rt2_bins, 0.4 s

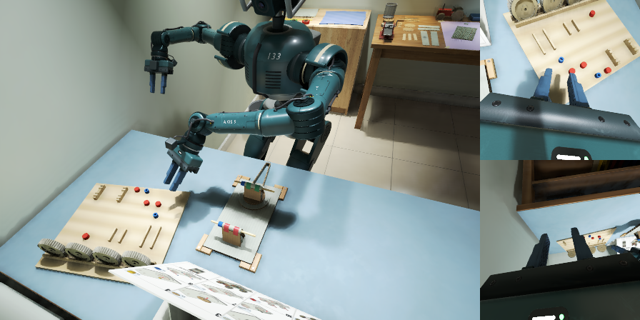R 359 -382 164, 53 28 -80, -48 88 -1, 39. L 608 60 110, 70 -7 -71, -10 -100 0, 28. Base. Camera 805 630 712, -47 -55 -69, -71 70 -9

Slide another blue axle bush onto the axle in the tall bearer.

0 128 128 128 128 128 128 164 174 121 91 128 128 128 189 128 128 128
